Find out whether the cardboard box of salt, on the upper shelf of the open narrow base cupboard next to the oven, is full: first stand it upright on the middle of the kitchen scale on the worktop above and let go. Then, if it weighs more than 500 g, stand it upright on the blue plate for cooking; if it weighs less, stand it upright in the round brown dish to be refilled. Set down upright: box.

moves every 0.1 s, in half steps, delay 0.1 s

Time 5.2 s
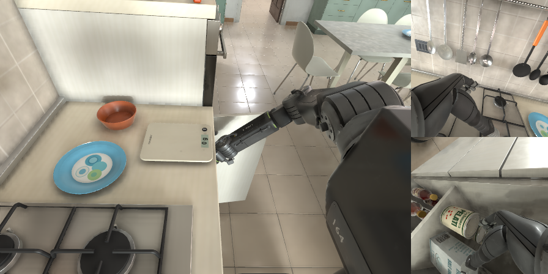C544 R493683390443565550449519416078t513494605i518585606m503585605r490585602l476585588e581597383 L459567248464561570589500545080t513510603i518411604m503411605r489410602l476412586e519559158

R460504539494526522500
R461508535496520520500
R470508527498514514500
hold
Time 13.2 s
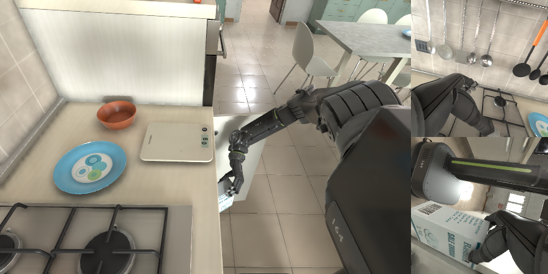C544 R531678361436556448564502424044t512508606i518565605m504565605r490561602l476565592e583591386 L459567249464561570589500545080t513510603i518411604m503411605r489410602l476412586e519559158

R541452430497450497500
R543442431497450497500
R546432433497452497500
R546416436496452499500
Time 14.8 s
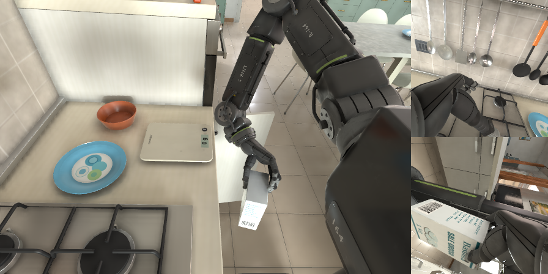C544 R539610326484552416598499481044t513508606i518565605m504565605r491561602l476565592e552518387 L459567249464561570589500545080t513510603i518411604m503411605r489410602l476412586e519559158

R447378515499532501500e564412452
R435394525499540501500e560436460
R423412536499544504500e561468479
R415436548499546504500e551496497
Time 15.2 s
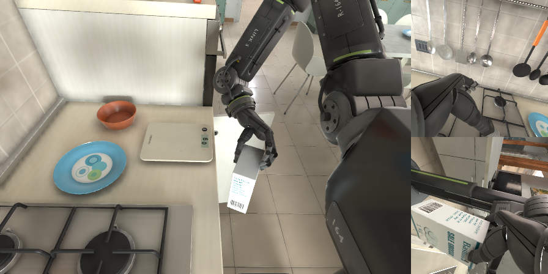C544 R528590329468552421592499461044t513508606i518565605m504565605r491561602l476565592e563504379 L459567248464561570589500545080t513510603i518411604m503411605r489410602l476412586e519559158

R409452558499548504500e536512508
R406468569499548501500e513518512
R404478578499546501500e497520516
R406488585500544503500e487524518
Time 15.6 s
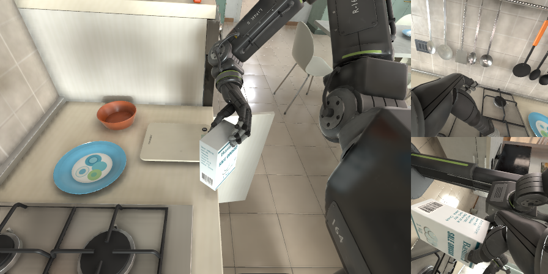C544 R512583340447552433578500438044t513508606i518565605m504565605r491561602l476565592e568506381 L459567249464561570589500545080t513510603i518411604m503411605r489410602l476412586e519559158

R409492590501544501500t499535492i499479495m500487496r499500499e481528518
R415498593501542501500e480530520
R421498593501538501500e479534521
R433502585501534501500r499497500e477532520
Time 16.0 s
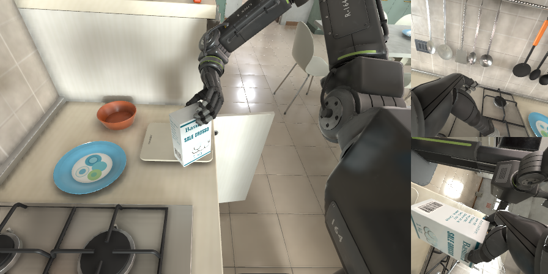C544 R495582356432552448560499420044t514508606i517565605m504565605r490561602l476565592e565511384 L459567249464561570589500545080t513510603i518411604m503411605r489410602l476412586e519559158

R445504574501530501500e480530517
R457504561501524501500e482528514
R468502549501520501500r500503500e487524512
R482502529e491516508
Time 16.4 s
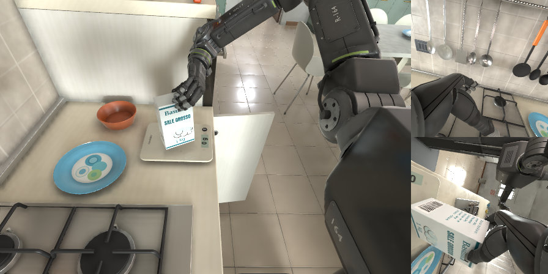C544 R485583369424552460547499412044t514508606i517565605m505565605r489558602l476565592e562516387 L459567249464561570589500545080t513510603i518411604m503411605r489410602l476412586e519559158

Re493508505
Ri500479495m499487496r500498500
Rr500495499
hold
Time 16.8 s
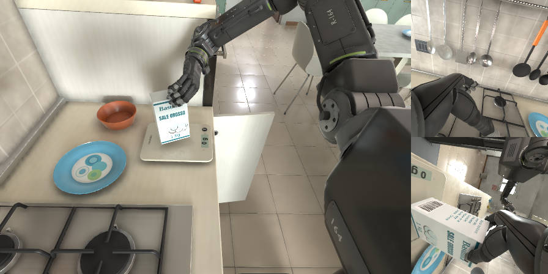C544 R482584372423552463543500410044t514508606i518565605m504565605r490561602l476565592e561516387 L459567249464561570589500545080t513510603i518411604m503411605r489410602l476412586e519559158

Rt498534492r500502501
hold
R505492497500502503500
hold
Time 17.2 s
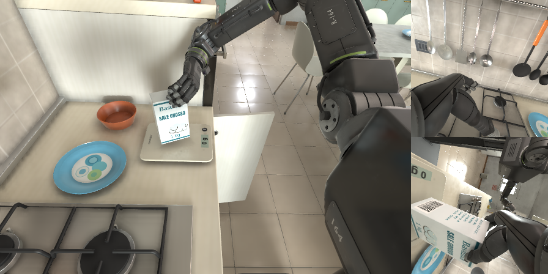C544 R482584372423552463543500410044t514508606i518565605m504565605r489561602l476565592e561516387 L459567249464561570589500545080t513510603i518411604m503411605r489410602l476412586e519559158

hold
R505494497500500500500
hold
hold
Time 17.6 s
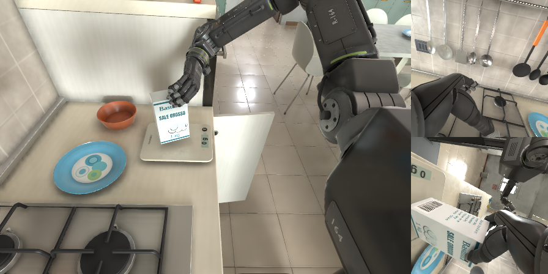C544 R483584372422551463542500409044t514508606i518565605m504565605r490561602l476565592e562516387 L459567249464561570589500545080t513510603i518411604m503411605r489410602l476412586e519559158

hold
R510504498500500503500
R513514498500500506500
R513520498500500506500
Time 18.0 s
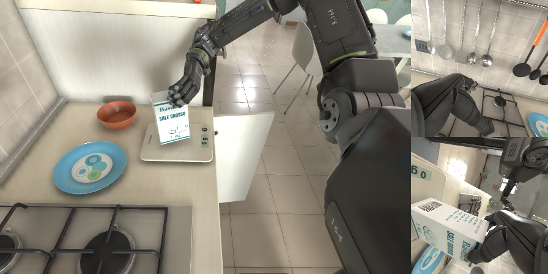C544 R483585372422550463542500409044t514508606i518565605m504565605r490561602l476565592e562517388 L459567249464561570589500545080t513510603i518411604m503411605r489410602l476412586e519559158

R510520498500500506500
R507516498
R505514497502500504500
R505510497
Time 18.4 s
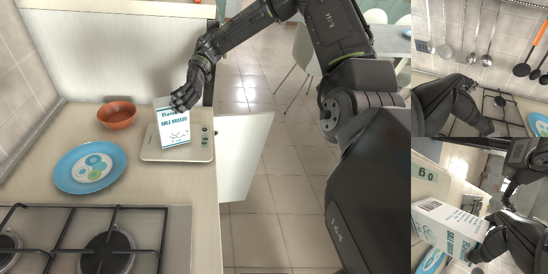C544 R484590372420548463543501410044t514508606i518565605m504565605r490561602l476565592e563520389 L459567249464561570589500545080t513510603i518411604m503411605r489410602l476412586e519559158

R505508497500500503500
R504504498t497534493r500501500
hold
hold
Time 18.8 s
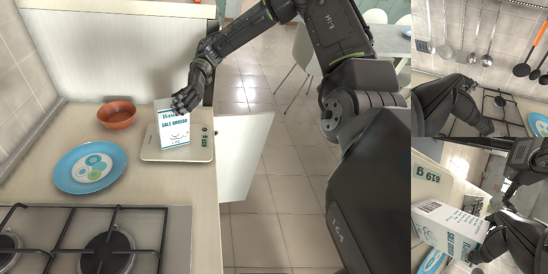C544 R485591372420547463543502410044t512508606i518565605m503565605r489562602l476565592e563521390 L460567249464561570589500545080t513510603i518411604m503411605r489410602l476412586e519559158

Rr500498499
hold
R500502494t499526496i499484497m500490498
Rt499509500i500495500m500497500r500501501
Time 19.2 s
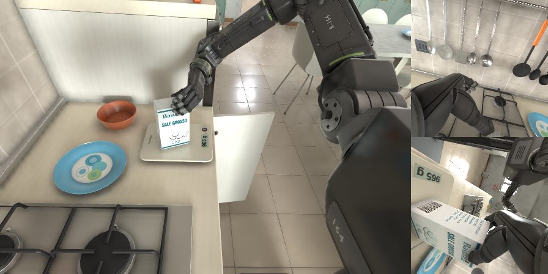C544 R484591372420547463543501410044t512508606i518565605m503565605r490560602l476565592e563522390 L459567249464561570589500545080t513510603i518411604m503411605r489410602l476412586e519559158

Rt500499500i500501500m500501500r500502501l500501500
R500502497t500499500i501501500r500503501l500502500
Rt500499501i500502500m500502500r500503500l500503500
Rt500499501i500503500m500503500r500504500l500503500
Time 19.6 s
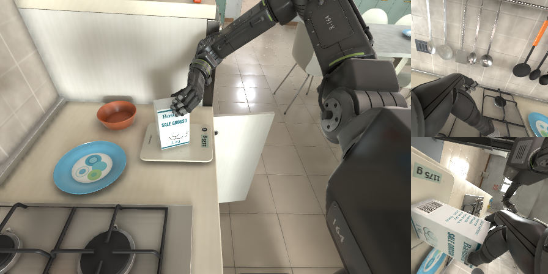C544 R484591372420547463543502410049t512505606i518567605m503566605r489563603l476566592e562522390 L459567248464561570589500545080t513510603i518411604m503411605r489410602l476412586e519559158

Rt500494500i500508500m500508500r500508500l500507500
Rt501489497i500519499m500519499r500516500l500515497
Rt502486497i500518499r500518500l500515496
Rt503487496i500511499m500511499r500514499
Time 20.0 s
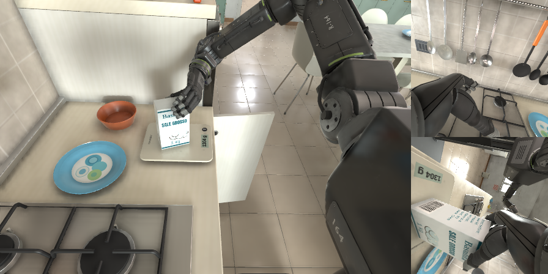C544 R484591372420547463543502410077t512494604i518584605m503582605r489578603l476580590e562522390 L459567249464561570589500545080t513510603i518411604m503411605r489410602l476412586e519559158

R504498498t502490497i500501500m500502500
R513496503t502494498
R525492508t500499500
R536488513t499504501
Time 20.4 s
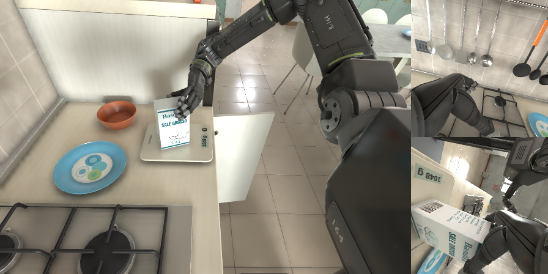C544 R486591373420547463543502410081t514484601i518585605m503585605r489585602l476584588e563521390 L459567249464561570589500545080t513510603i518411604m503411605r489410602l476412586e519559158

R542486516t499505502
R544486517t499505502e513476488
R539488516t500504501
R528492511t500505501
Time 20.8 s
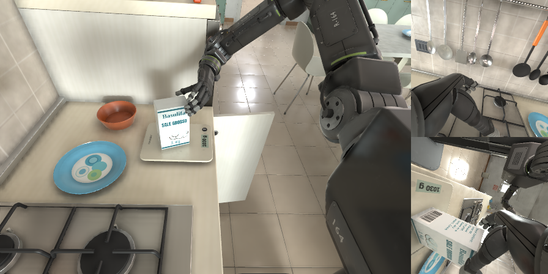C544 R493589376420547464542502409081t513490603i518585605m503584605r489585602l476584588e566517388 L459567249464561570589500545080t513510603i518411604m503411605r489410602l476412586e519559158

Rt500504501
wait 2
R503498497
hold
R497500495504502496500
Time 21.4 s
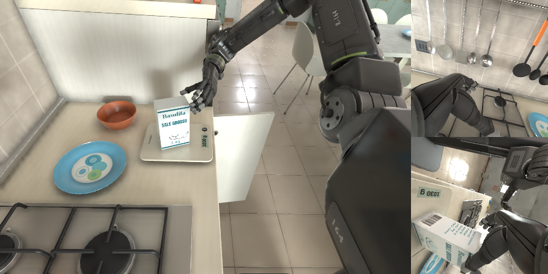C544 R494589377420547463543502410078t513494604i518585605m503584605r489585602l476584588e567516388 L459567249464561570589500545080t513510603i518411604m503411605r489410602l476412586e519559158

R490502491508502491500
R481504486512504487500
R475506480512506487500
R470508479509506490500
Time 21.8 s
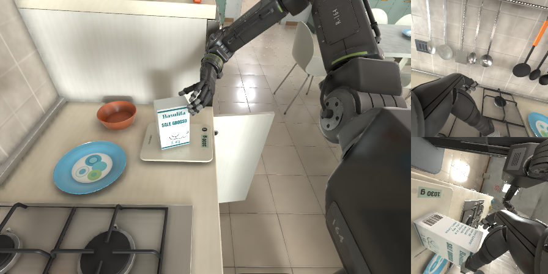C544 R492590376422553467541504409078t513494604i518585605m503584605r489585602l476584588e564514386 L459567249464561570589500545080t513510603i518411604m503411605r489410602l476412586e519559159

R469510481507504495500
R474508485504502498500
R478506489
R485502492
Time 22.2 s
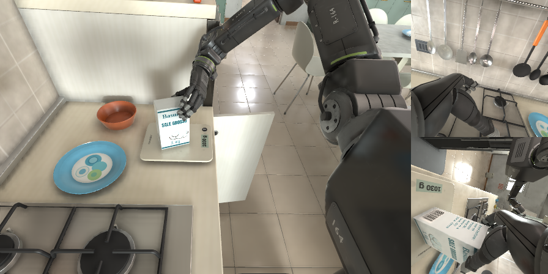C544 R486592373423557471539506408078t513494604i518585605m503584605r489585602l476584588e561515386 L459567248464561570589500545080t513510603i518411604m503411605r489410602l476412586e519559158

R494500495
hold
Rt500503500i500497500m500497500r500497500l500498501
Rt500509500i500491500m500491500r500491500l501493503
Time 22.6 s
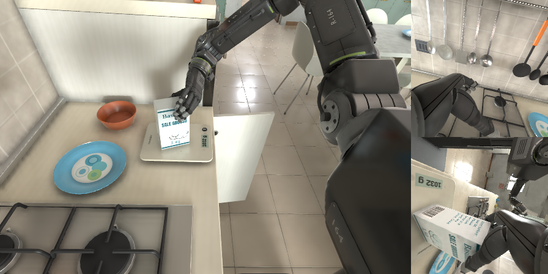C544 R485592372423557471539506408078t513494604i518585605m503584605r489585602l476584588e561516387 L459567249464561570589500545080t513510603i518411604m503411605r489410602l476412586e519559158

Rt500512500i500488500m500488500r500487500l501490504
Rt499511500i500489500m500488500r500487500l500490503
Rt499511500i500488500m500488500r500488500l500490501
Rt500507500i500488500m500489500r500489500l500489500
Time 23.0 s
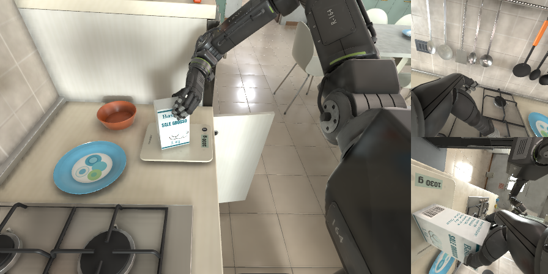C544 R485592372423557471539506408054t513506605i518572605m503572605r489571602l477573592e561516387 L459567248464561570589500545080t513510603i518411604m503411605r489410602l476412586e519559158

Rt500510500i500497500m500500499r500498500l500498500
Rt502526496i500493499m500499499l500501500
Rt503541488i499485497m500495498r500503500
Rt504542486i499480496m500491498r500495499
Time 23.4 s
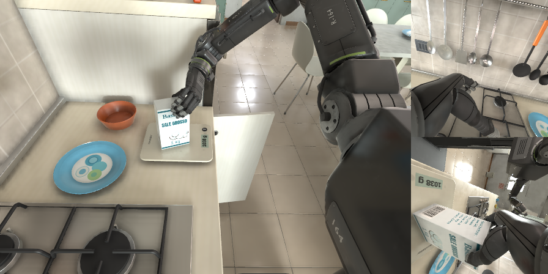C544 R485592372423557471539506408045t512510605i518568606m503568605r489568602l477569592e561516387 L459567249464561570589500545080t513510603i518411604m503411605r489410602l476412586e519559158

Rt505542484i499474494m501485497r501492499l500499500
Rm501484497l500495500
Rt505542483i500473493r501492499
Ri500475494m500486497
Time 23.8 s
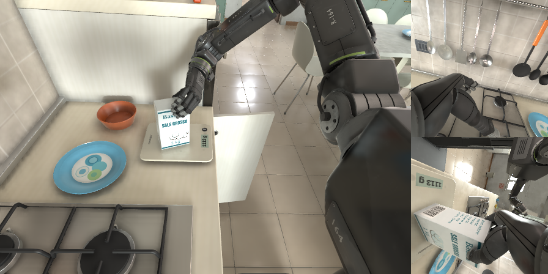C544 R485592372423557471539506408044t513511605i517568605m503567605r490567602l477566592e561516387 L459567249464561570589500545080t513510603i518411604m503411605r489410602l476412586e519559158

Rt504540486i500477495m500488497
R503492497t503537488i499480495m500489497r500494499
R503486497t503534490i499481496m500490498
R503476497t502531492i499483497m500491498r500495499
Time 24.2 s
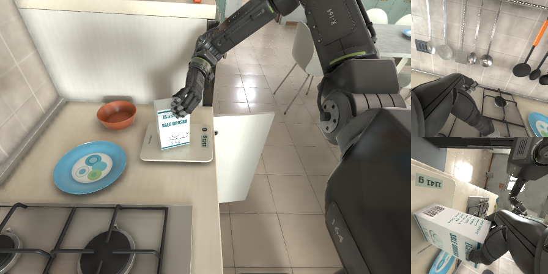C544 R485592372423557471539506408044t513511605i518567605m503567605r490567602l477564592e561515387 L459567249464561570589500545080t513510603i518411604m503411605r489410602l476412586e519559158

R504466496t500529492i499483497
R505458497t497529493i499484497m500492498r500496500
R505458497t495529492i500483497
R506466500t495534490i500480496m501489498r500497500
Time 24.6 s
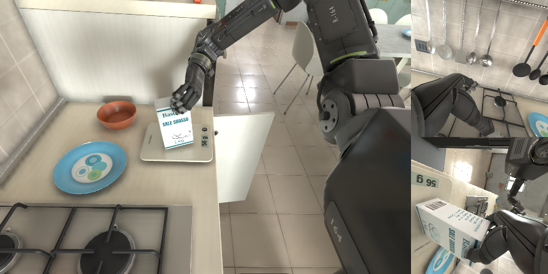C544 R485587372423558471539506408044t517511605i518568605m503567605r490562601l477564592e562512385 L459567249464561570589500545080t513510603i518411604m503411605r489410602l476412586e519559158

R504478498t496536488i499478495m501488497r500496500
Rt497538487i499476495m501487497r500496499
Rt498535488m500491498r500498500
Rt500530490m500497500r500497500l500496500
